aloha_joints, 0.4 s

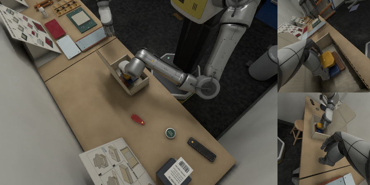R joints 21 78 -32 138 74 -53 1, 472 -270 943, 0 0 -100, 53 85 0, 31, tips 15 27 134, 25 74 136, 7 74 135, -11 74 131. L joints 43 32 -49 108 70 -70 -22, 557 4 858, 0 -2 -100, -2 100 -2, 34, tips 14 -16 127, 16 -84 128, 7 -48 68, -11 -47 60. Torso joints 740. Base. Camera 774 445 1654, -21 -34 -91, -78 62 -5
[0.757, 0.553, -0.855, 1.883, 1.214, -1.216, -0.388, 0.33, 0.014, -0.016, 0.127, 0.016, -0.084, 0.128, 0.007, -0.048, 0.068, -0.011, -0.047, 0.060, 0.364, 1.367, -0.554, 2.410, 1.291, -0.919, 0.021, 0.30, 0.015, 0.027, 0.134, 0.025, 0.074, 0.136, 0.007, 0.074, 0.135, -0.011, 0.074, 0.131, 0.740, 0.000, 0.000, 0.000]

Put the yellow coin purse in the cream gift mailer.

[0.745, 0.547, -0.866, 1.866, 1.200, -1.200, -0.404, 0.18, 0.013, -0.033, 0.124, 0.019, -0.068, 0.124, 0.007, -0.048, 0.068, -0.011, -0.047, 0.060, 0.364, 1.367, -0.554, 2.410, 1.291, -0.919, 0.021, 0.30, 0.014, 0.027, 0.134, 0.025, 0.074, 0.135, 0.007, 0.074, 0.135, -0.011, 0.074, 0.131, 0.740, 0.000, 0.000, 0.000]
